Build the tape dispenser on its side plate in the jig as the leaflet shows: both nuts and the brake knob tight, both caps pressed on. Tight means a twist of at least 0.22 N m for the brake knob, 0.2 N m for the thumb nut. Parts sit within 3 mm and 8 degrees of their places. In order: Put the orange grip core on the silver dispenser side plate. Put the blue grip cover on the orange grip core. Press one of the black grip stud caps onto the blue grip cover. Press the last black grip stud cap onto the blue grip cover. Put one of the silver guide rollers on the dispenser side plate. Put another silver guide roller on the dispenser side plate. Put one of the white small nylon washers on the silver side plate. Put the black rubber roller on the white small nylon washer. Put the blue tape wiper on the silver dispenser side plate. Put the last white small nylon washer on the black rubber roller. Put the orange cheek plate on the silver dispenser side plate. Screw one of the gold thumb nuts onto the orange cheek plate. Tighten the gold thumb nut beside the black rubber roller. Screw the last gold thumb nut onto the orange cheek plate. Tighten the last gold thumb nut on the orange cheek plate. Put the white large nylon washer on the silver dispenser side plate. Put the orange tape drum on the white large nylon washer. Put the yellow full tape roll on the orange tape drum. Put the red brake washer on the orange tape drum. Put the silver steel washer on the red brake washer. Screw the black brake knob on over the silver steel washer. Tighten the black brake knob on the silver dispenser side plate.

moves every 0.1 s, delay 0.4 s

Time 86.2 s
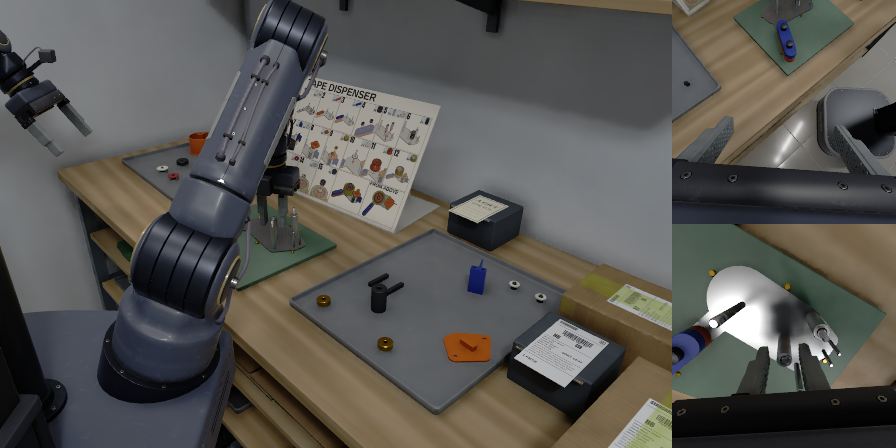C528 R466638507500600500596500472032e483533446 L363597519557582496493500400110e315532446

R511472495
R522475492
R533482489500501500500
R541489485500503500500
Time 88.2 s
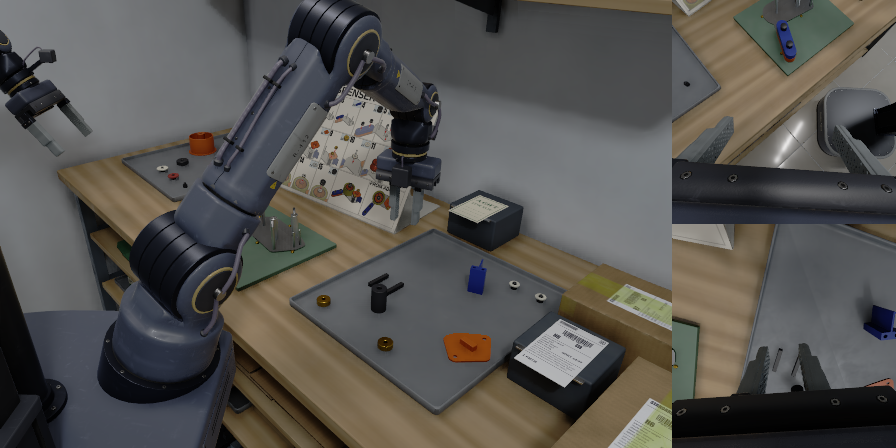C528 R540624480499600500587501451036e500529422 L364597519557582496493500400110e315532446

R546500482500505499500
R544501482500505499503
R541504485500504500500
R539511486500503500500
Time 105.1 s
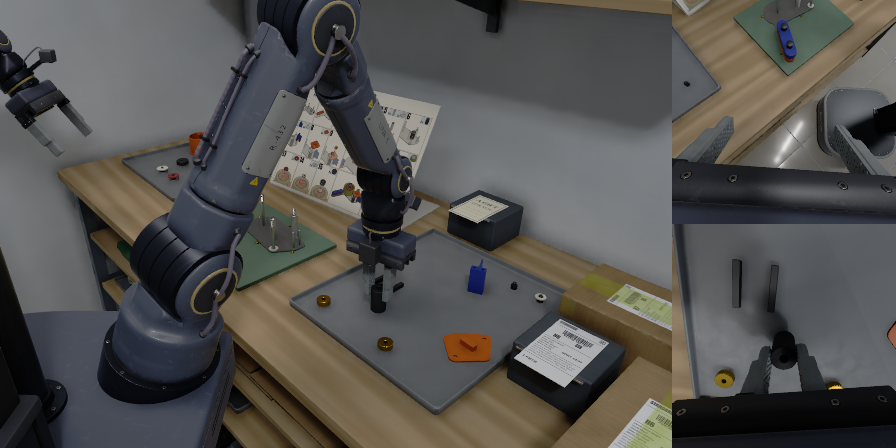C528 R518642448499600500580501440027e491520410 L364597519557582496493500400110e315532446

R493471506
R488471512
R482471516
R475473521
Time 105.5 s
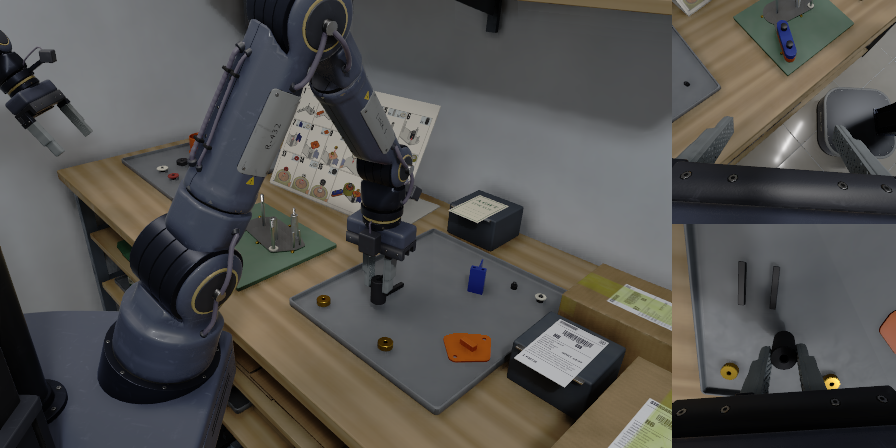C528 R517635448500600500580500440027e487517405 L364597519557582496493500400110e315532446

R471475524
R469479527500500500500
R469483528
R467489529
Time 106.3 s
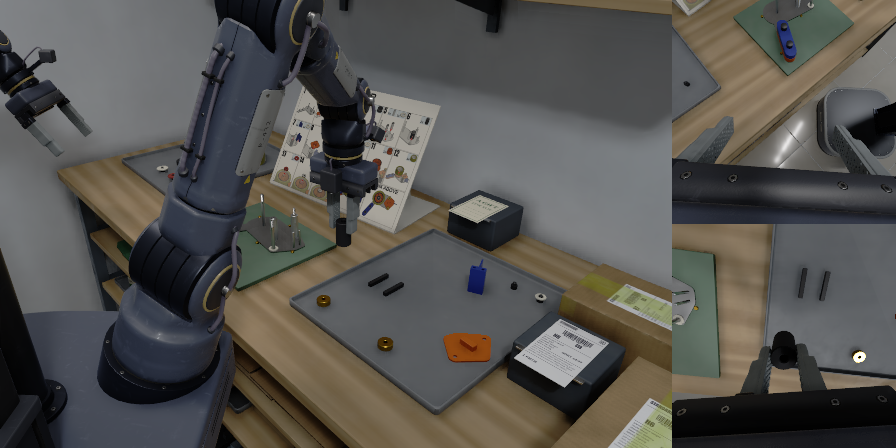C528 R499615465500600500580500440027e483515402 L363597519557582496493500400110e315532446

R467496530
R468497530
R468498529
R471499524
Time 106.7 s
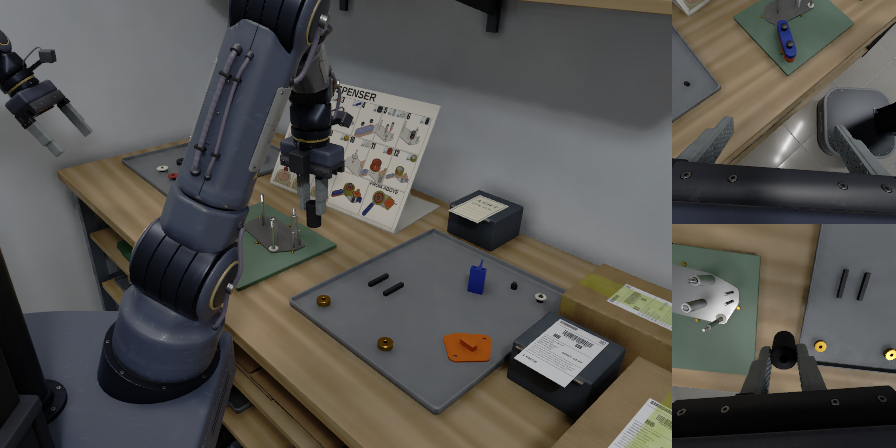C528 R483613480500600500580500440027e485517411 L363597519557582496493500400110e315532446

R476501519
R485505511
R492508506
R497510502
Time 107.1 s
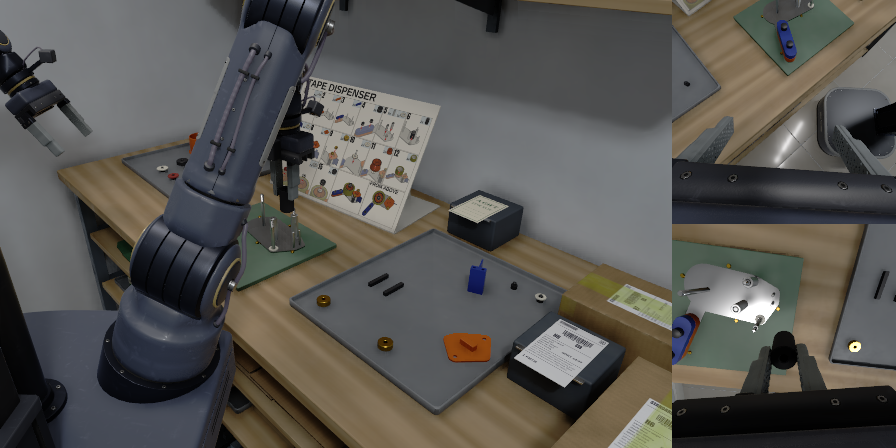C528 R472613491500600500580500440027e484520423 L363597519557582496493500400110e315532446

R499510500
R500510499
R501508499
R501506499
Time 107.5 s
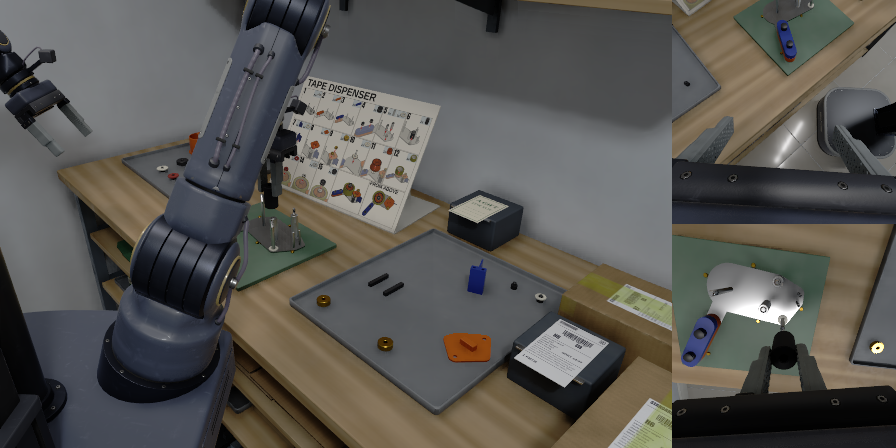C528 R466615496500600500580500440027e484522428 L363597519557582496493500400110e315532446

R500503499
R500501499
R500500499
hold
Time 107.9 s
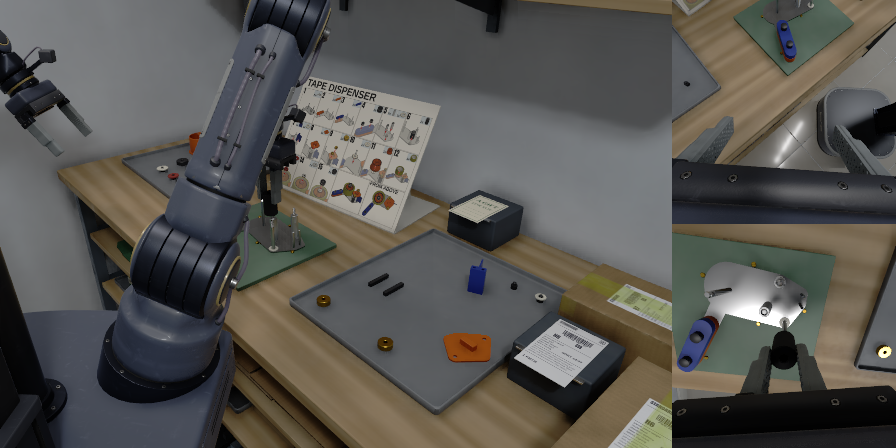C528 R466619496500600500580500440027e484523430 L363597519557582496493500400110e315532446

hold
R500501499
R500502499
R500504499
R499505500
R499505499
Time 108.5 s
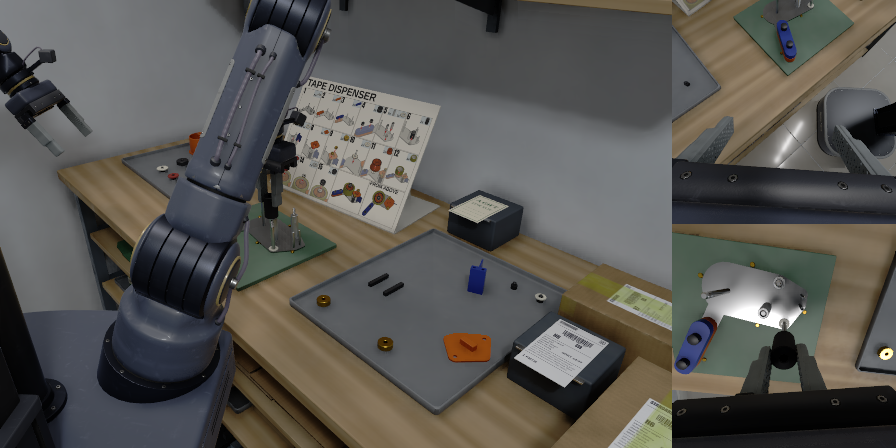C528 R466620496500600500580500440027e484523430 L363597519557582496493500400110e315532446

R499505499
R499505498
R500506498
R500505499
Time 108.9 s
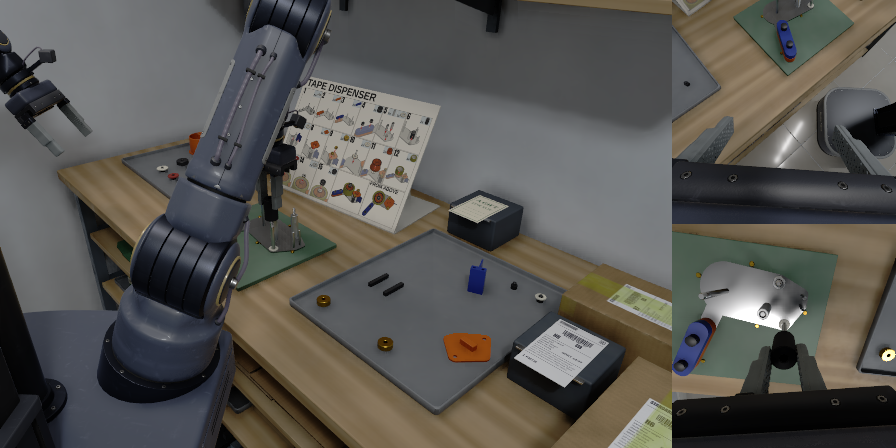C528 R466622496500600500580500440027e484523431 L363597519557582496493500400110e315532446

R500505499
R500505499
R500505499
R500505499
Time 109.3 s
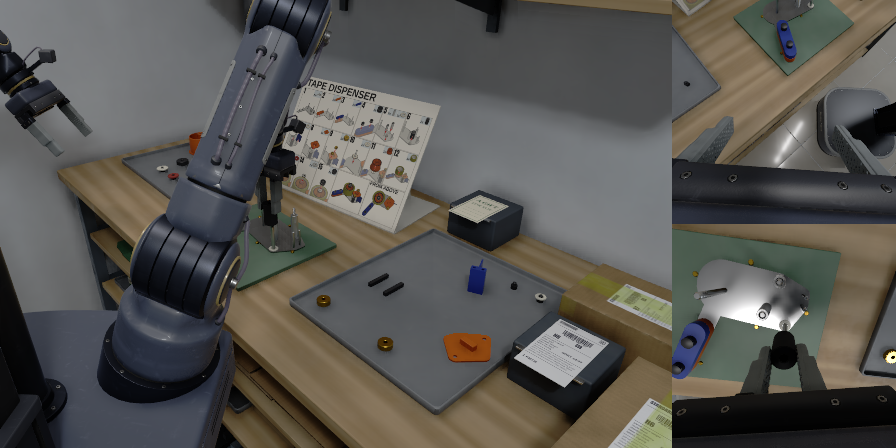C528 R466625496500600500580500440027e484524432 L363597519557582496493500400110e315532446

R500506499
R500509500
R500509499
R500510499
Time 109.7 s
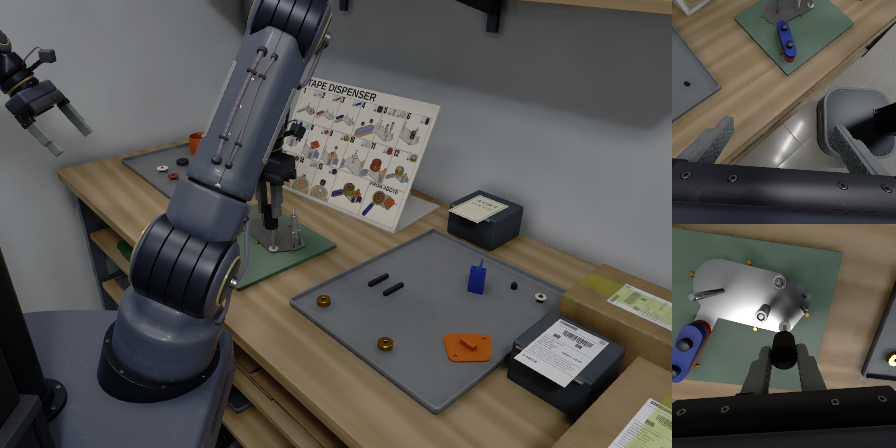C528 R466627496500600500580500440027e484524433 L363597519557582496493500400110e315532446

R500510499
R500511500
R500511501
R500511500
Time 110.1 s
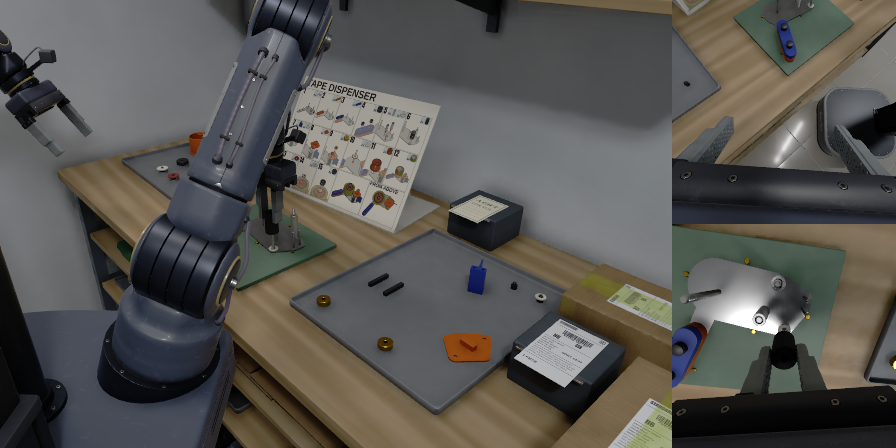C528 R466631496500600500580500440027e484526435 L363597519557582496493500400110e315532446

R499511499
R499509499
R499506499
R499503499
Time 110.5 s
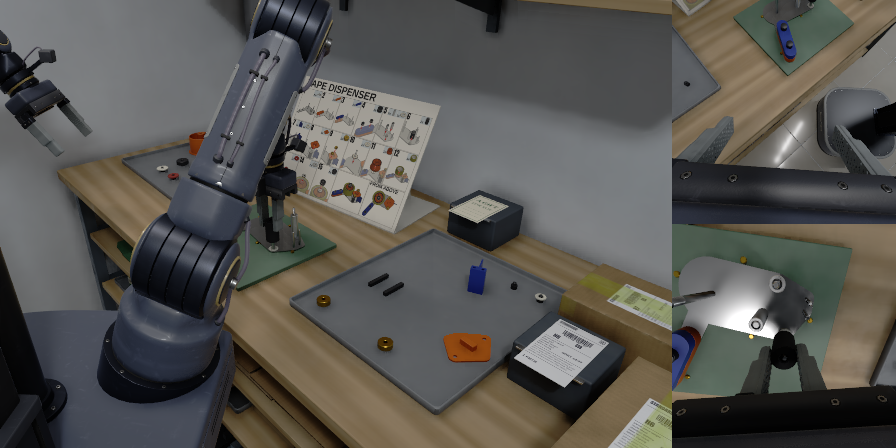C528 R466635496500600500580500440027e484528438 L363597519557582496493500400110e315532446

hold
hold
R500500499500500500515
R500500499500500500511
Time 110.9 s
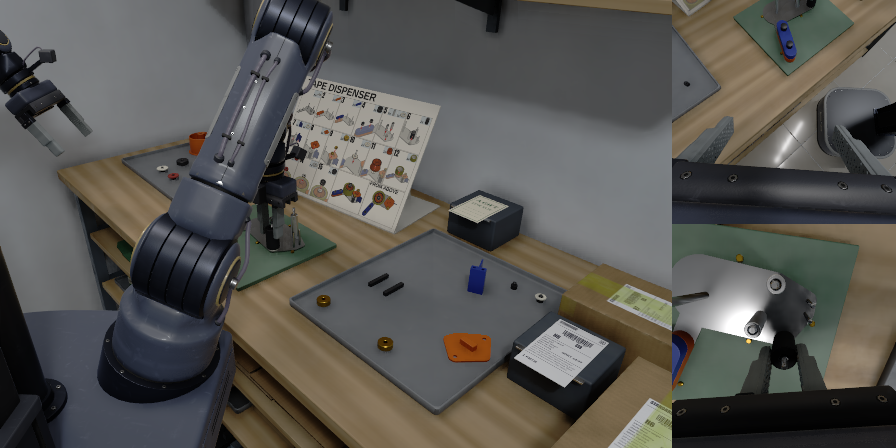C528 R466639496500600500580500440027e484529440 L364597519557582496493500400110e315532446

hold
R500499499
R500498499
R500495500
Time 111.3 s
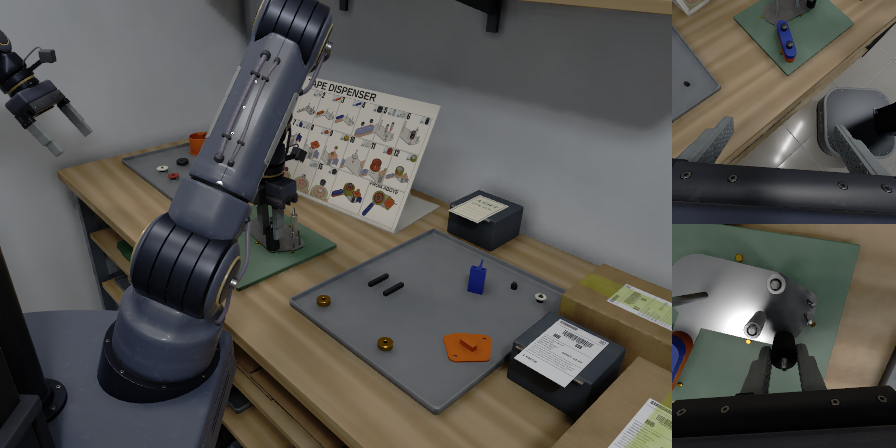C528 R466639496500600500580500440035e484529440 L363597519557582496493500400110e315532446

R500490500
R502483499
R505478497e504494486
R511473495e506492481
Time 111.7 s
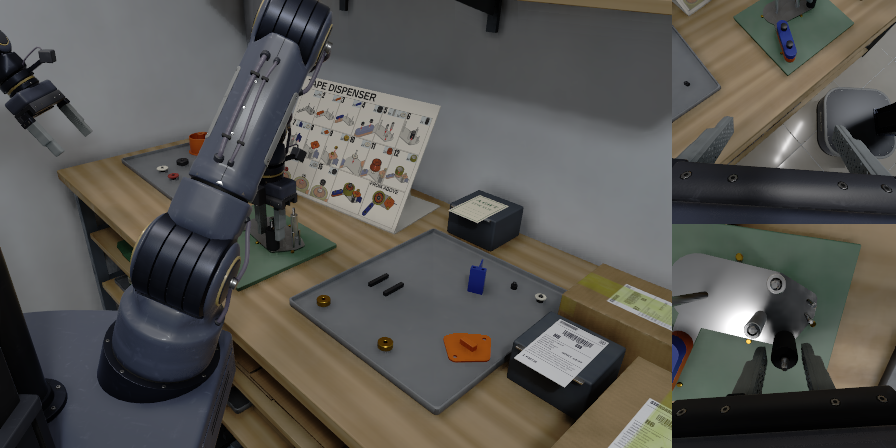C528 R466638496500600500580500440038e484528439 L363597519557582496493500400110e315532446

R518471492
R527475489500499500500
R535483486500499500504
R544491484500498500500
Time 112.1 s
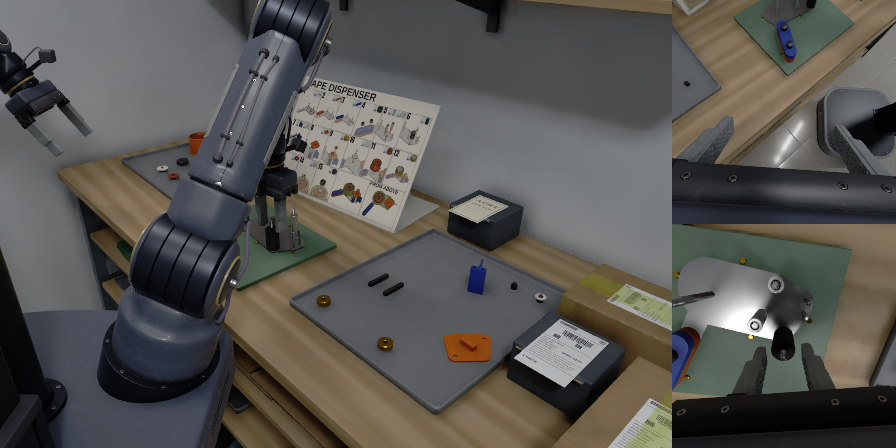C528 R467632495500600500580500440038e485526434 L363597519557582496493500400110e315532446

R547497484500497500500
R549500484500497500500
R549501484500497500500
R548502485499497500500
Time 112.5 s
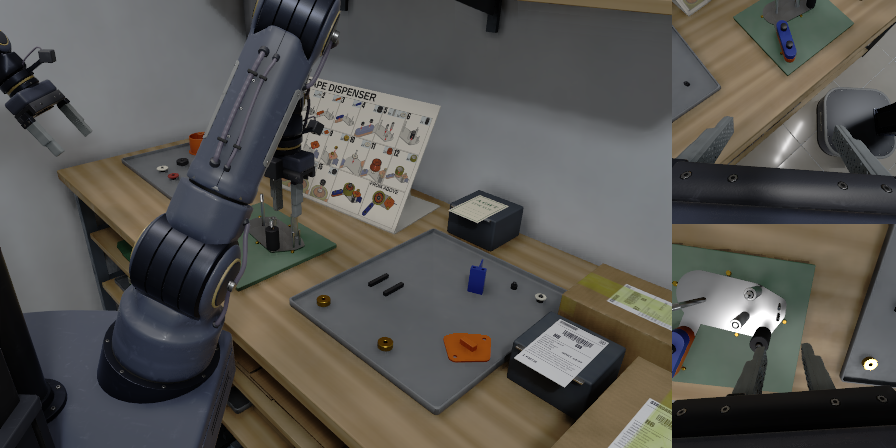C528 R482622490500600500581501442038e488522423 L363597519557582496493500400110e315532446

R548502486499497499500
R548501485500497499500
R547500483501497500500
R546500483500497500500
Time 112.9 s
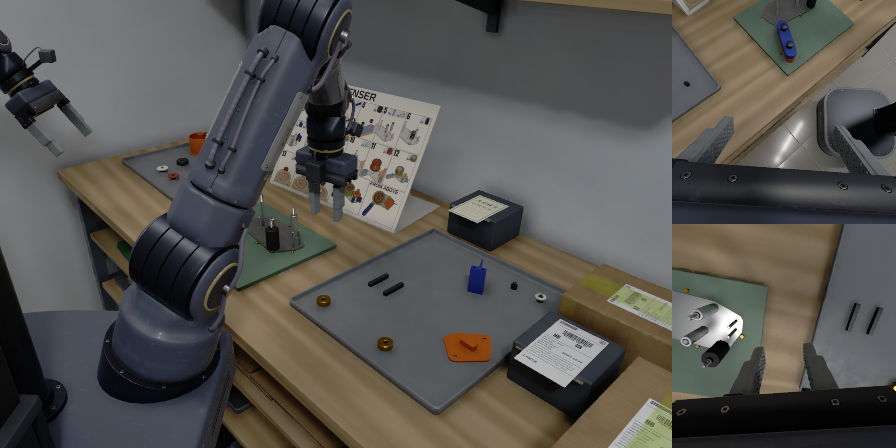C528 R502623484499600500584501446042e491522418 L363597519557582496493500400110e315532446

R546501483500497499500
R547501482500497499500
R548500481500497500504
R548499483500497500500
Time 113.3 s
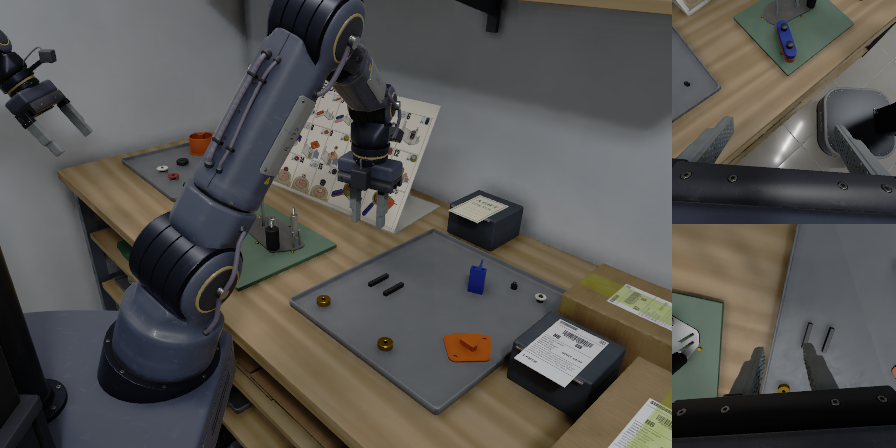C528 R519623478499600500586501449042e495523416 L364597519557582496493500400110e315532446

R548500484500497500500e518513500
R546503485500498500500e520516501
R545506485500498499505
R537511487500498499500
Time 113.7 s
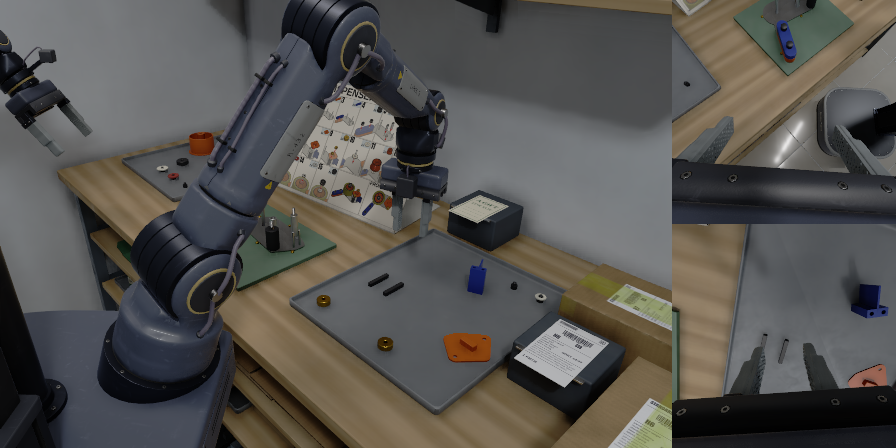C528 R542624470499600500588501453042e500527416 L364597519557582496493500400110e315532446

R528515489500498499497
R518518493
R511519496
R505518498
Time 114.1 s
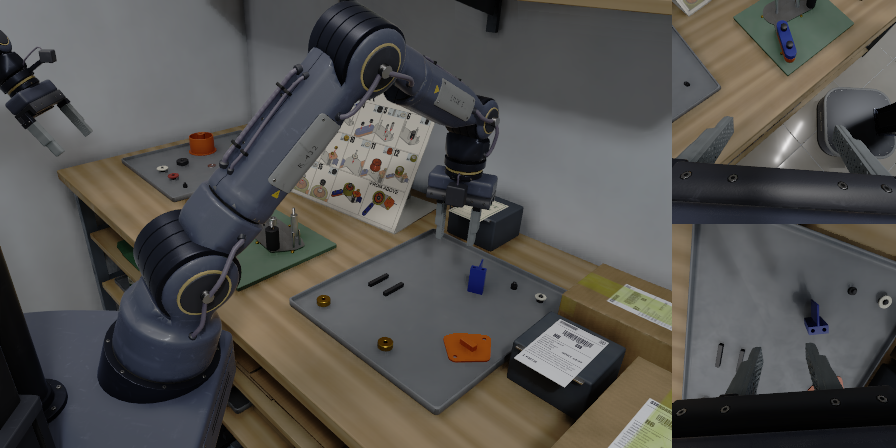C528 R558626465499600500590500456047e508534416 L364597519557582496493500400110e315532446

R501516499
R498514499
R498512499
R499508499
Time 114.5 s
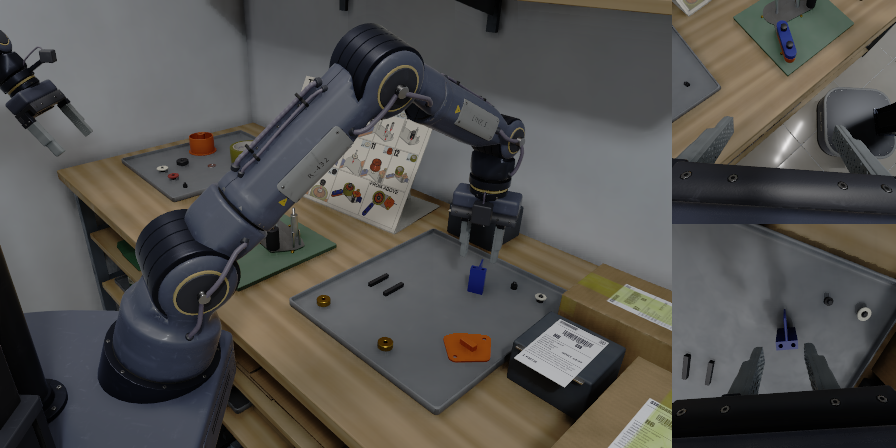C528 R565635462500600500590500457044e512539418 L364597519557582496493500400110e315532446

R499505499
hold
hold
hold
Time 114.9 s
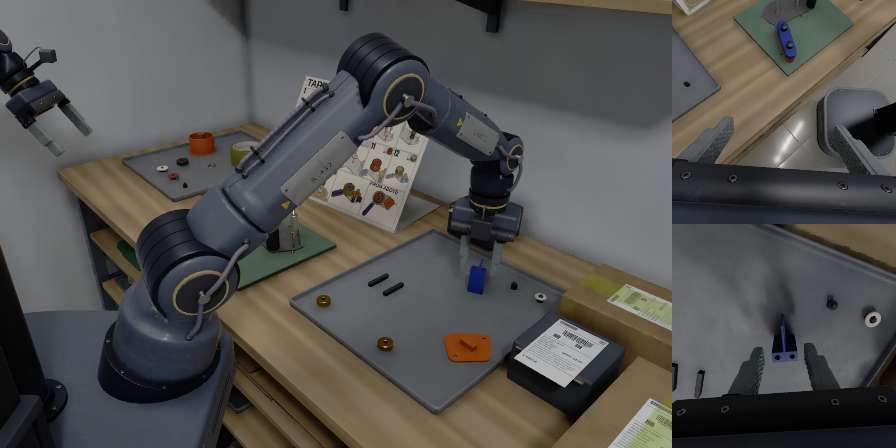C528 R565640462500600500590500457044e513541419 L364597519557582496493500400110e315532446

R499499498500500500492
R499499497500500500469
hold
hold
R499499499
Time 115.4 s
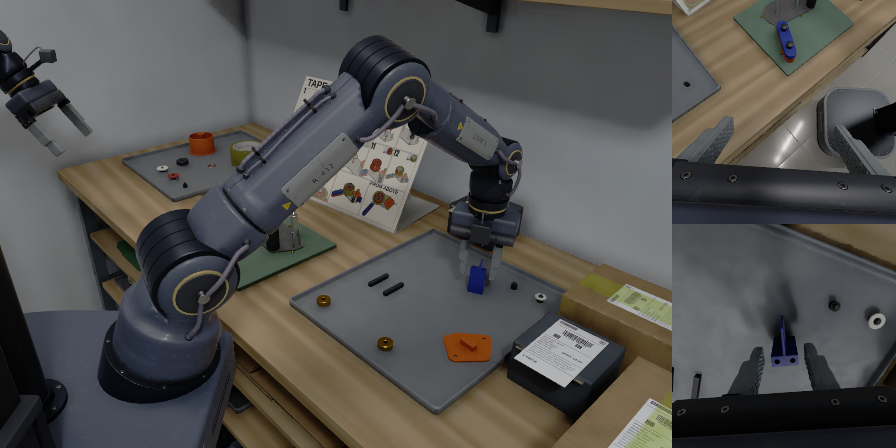C528 R565641462500600500590500457044e514541419 L364597519557582496493500400110e315532446

hold
hold
hold
hold
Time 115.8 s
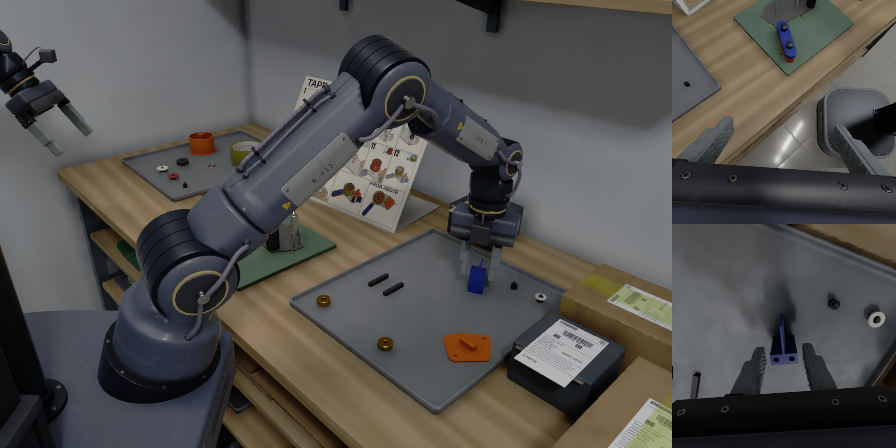C528 R565641461500600500590500457028e513541419 L364597519557582496493500400110e315532446

R499495499
R499490499
R499482499
R498477499500501500500
R495474501501505500500
R490474504500508500500
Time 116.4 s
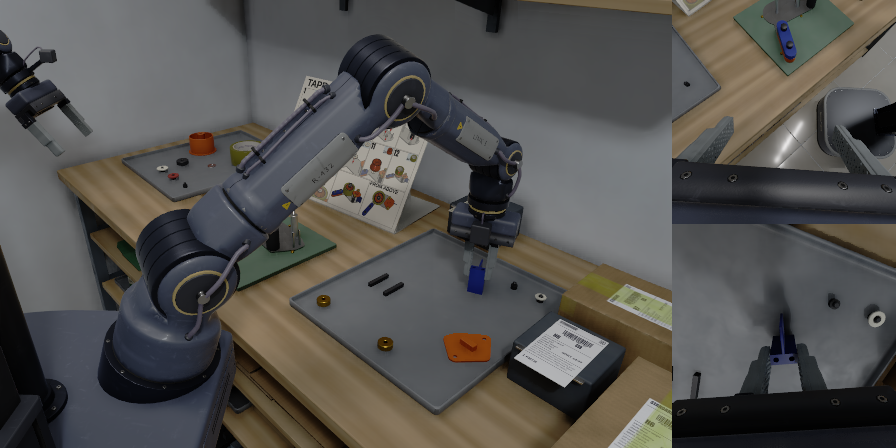C528 R565639461500600500590500457028e513540419 L364597519557582496493500400110e315532446

R484476507500512500500
R480479509500516500500
R476481510500518500500
R474483510500519501500
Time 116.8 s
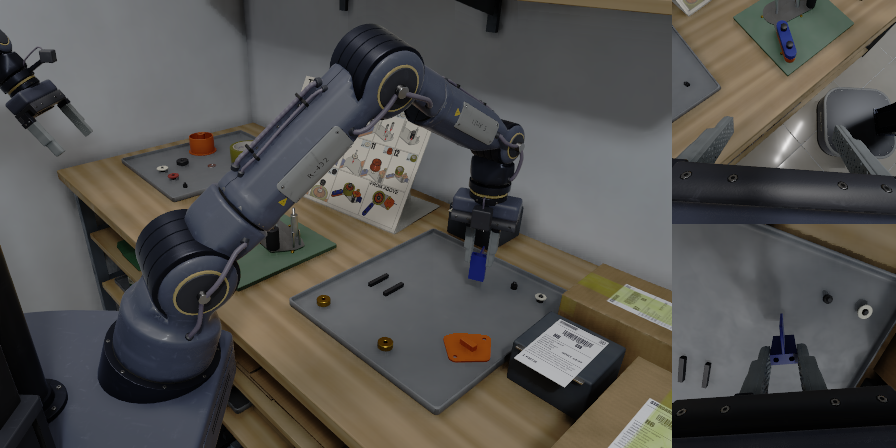C528 R564631462500600500588500453028e509535417 L364597519557582496493500400110e315532446

R473485510500519501500
R472486510500519500500
R470489511500519500500
R469492513500519500500
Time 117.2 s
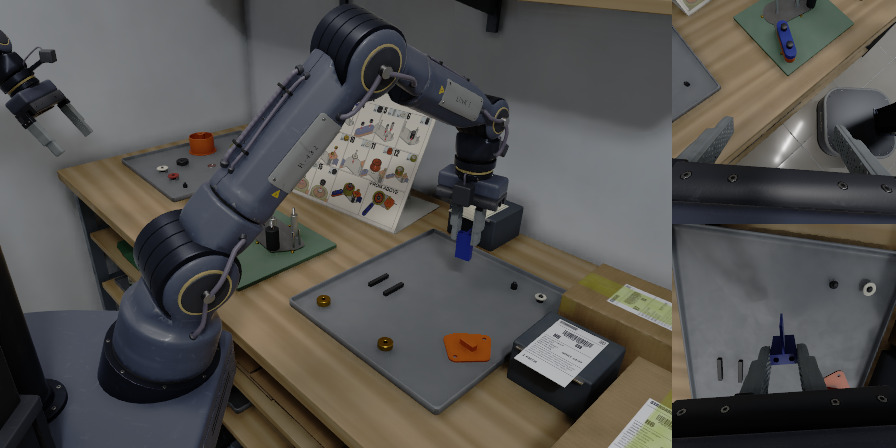C528 R554622467500600500573500432028e503530417 L364597519557582496493500400110e315532446

R469496512500519500500
R471498511500519500500
R469498511500520500500
R468498512500519500500
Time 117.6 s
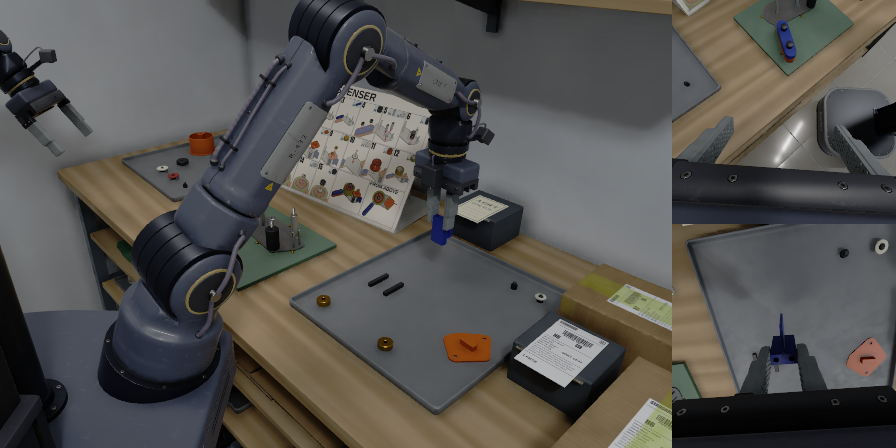C528 R542617472500600500551500414028e497525417 L364597519557582496493500400110e315532446

R468499513501519500500
R468500513501519501500
R469500512500519501500
R470499511500519500500
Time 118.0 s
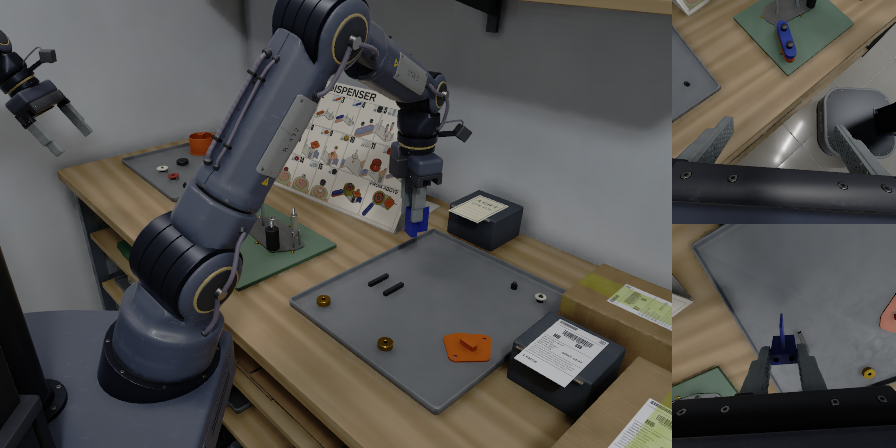C528 R531617476500600500529500404028e493523417 L364597519557582496493500400110e315532446

R470499511500519500500e496499503
R470499511500519500500
R469499512500520500500
R468499514501520500500
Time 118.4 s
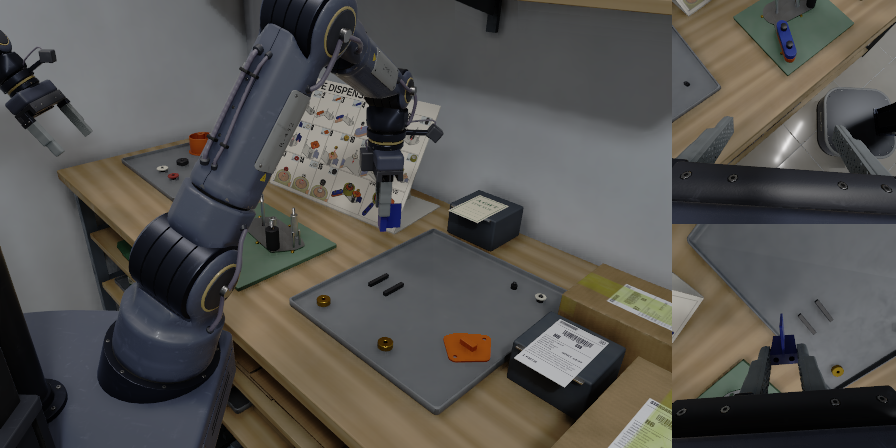C528 R516617483500600500498500400028e490521419 L364597519557582496493500400110e315532446

R469499513501519500500
R469499511500519501500
R468499512500519501500
R469500512500519500500
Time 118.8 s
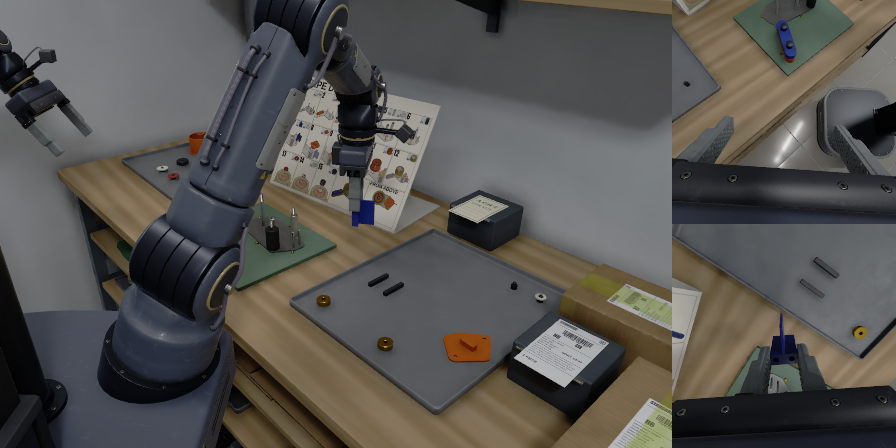C528 R505617487500600500474500403028e487521421 L364597519557582496493500400110e315532446

R468499513500519500500
R470499512500518500500
R474500511501516500500
R481503508501513500500
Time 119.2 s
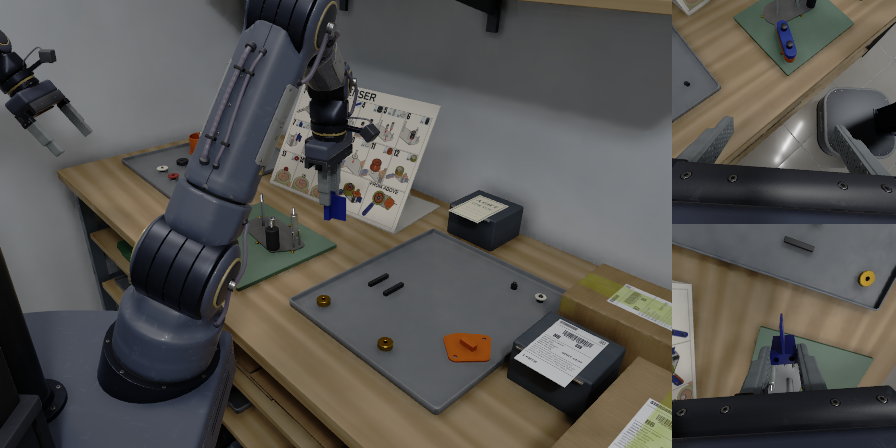C528 R492617493500600500449500414028e484521425 L364597519557582496493500400110e315532446

R488507505500508500500
R493509502500504500500
R496511500500502500500
R498510499
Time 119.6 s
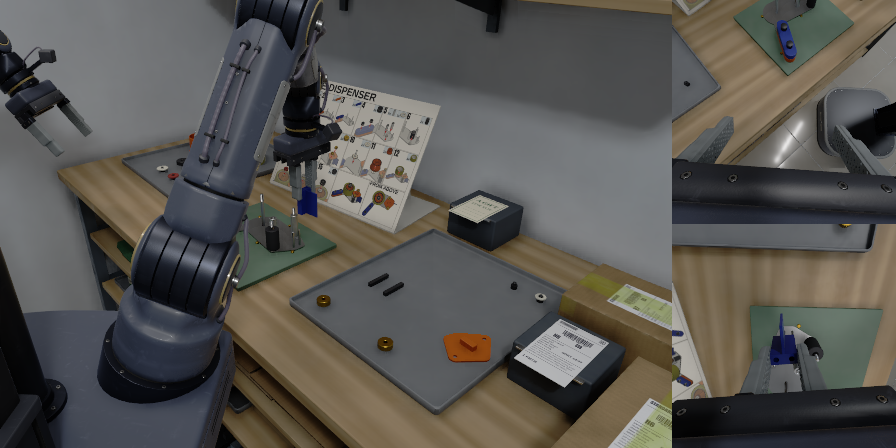C528 R481617498500600500429500429028e480521429 L363597519557582496493500400110e315532446

R499510499
R500509499
R500507499
R500504499
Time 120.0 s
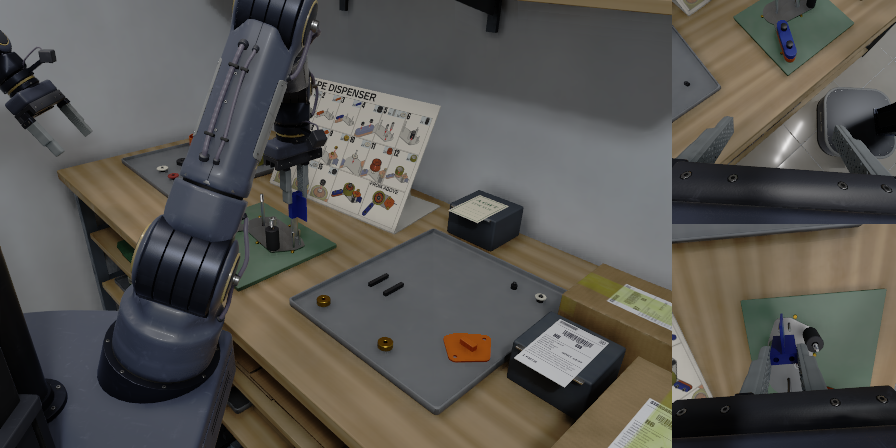C528 R478622500500600500425500434028e480522432 L363597519557582496493500400110e315532446

hold
hold
hold
R500500499
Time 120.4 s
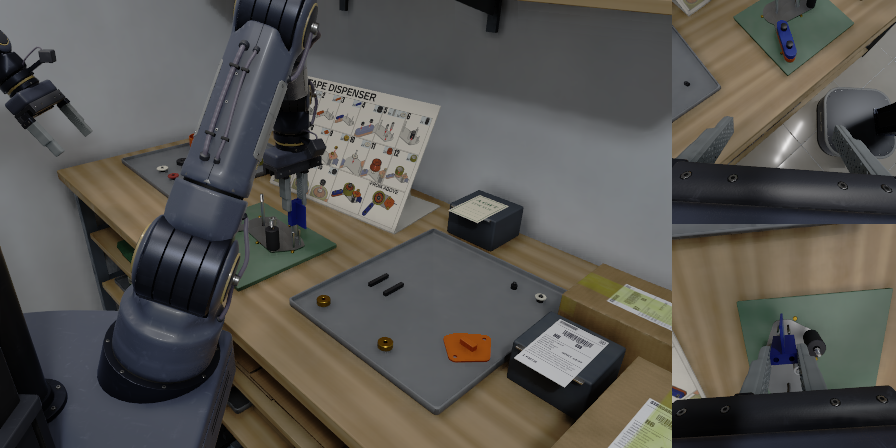C528 R478625500500600500425500434028e480523434 L363597519557582496493500400110e315532446

R500501499
R501502499
R501503499
R501504499
R501504499
R501503499
